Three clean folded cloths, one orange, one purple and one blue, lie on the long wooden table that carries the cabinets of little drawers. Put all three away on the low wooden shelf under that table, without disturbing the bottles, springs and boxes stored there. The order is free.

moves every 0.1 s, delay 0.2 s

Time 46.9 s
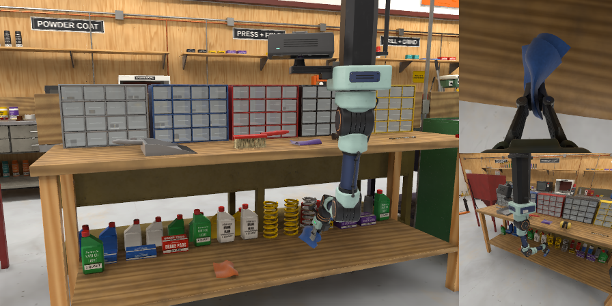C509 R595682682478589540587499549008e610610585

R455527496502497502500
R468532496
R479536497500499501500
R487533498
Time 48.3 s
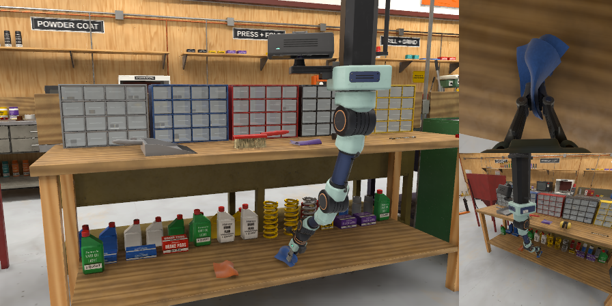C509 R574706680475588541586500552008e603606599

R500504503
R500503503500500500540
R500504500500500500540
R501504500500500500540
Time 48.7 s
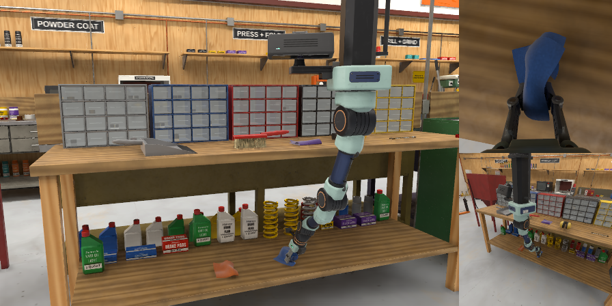C509 R574708681476588541586500552045e602604603

R500504501500500500537
R500504501
hold
R499498500
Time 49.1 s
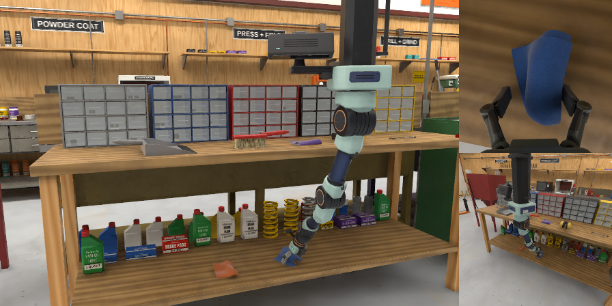C509 R575709682476588541586500551096e601603607

R499493499
R499488499499499500500
R500481496
R502474493499501500500
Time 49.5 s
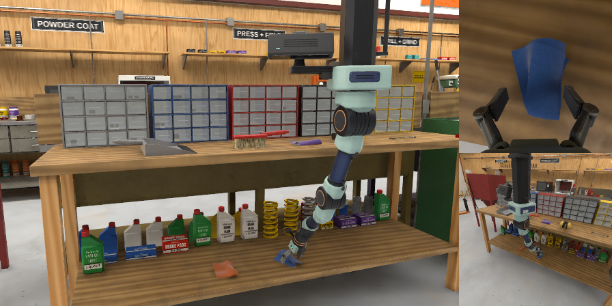C509 R574707681476588540585500552096e602605602

R507471480498503499500
R511470470497504498500
R513470464496505498500
R513473465496506498500
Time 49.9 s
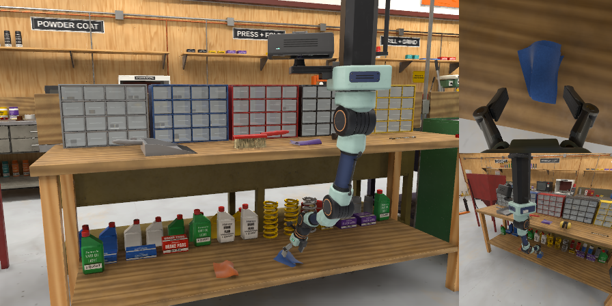C509 R578693672479590538588500548096e606610584

R511479473497505498500
R507487482498504498500
R503493491498502499500
R501498497
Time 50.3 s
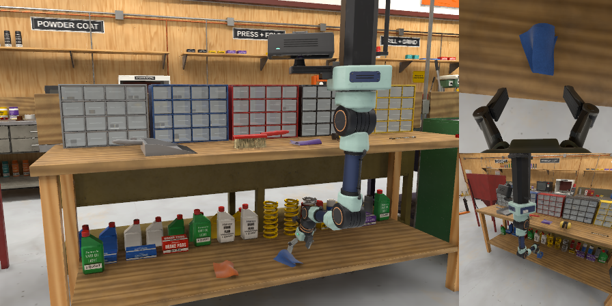C509 R581685662484592536591499542096e610611570

hold
hold
hold
B497499500
B491497500
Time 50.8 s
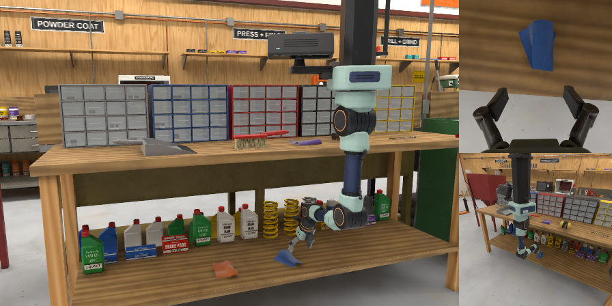C509 R582685661484592535591500542096e610611569

B484494500
B478492500
B471489500
B464487500
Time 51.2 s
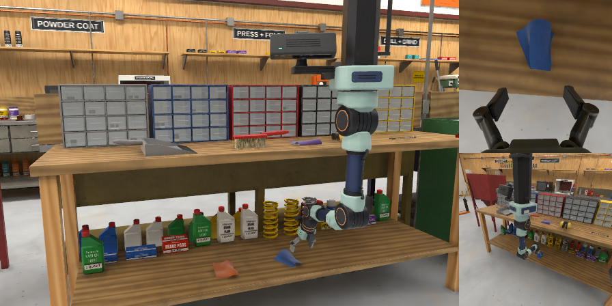C509 R586685663484592535591500542096e616611571

B459485500
B454484500
B449482500
B444480500
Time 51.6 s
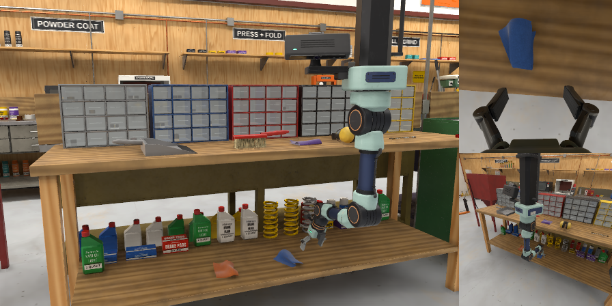C509 R602685668484592535591499542096e633611577

B441478500
B437477500
B435477500
B433476500
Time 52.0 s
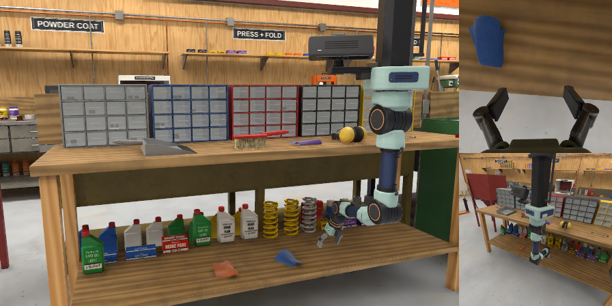C509 R626685676484592535591500542096e658611586

B432475500
B430475500
B431475500
B430475500
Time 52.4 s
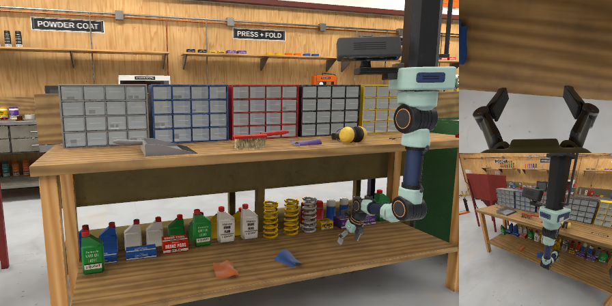C509 R655685686484592535591499542096e687611595

B433476500
B433476500
B436476500
B438477500
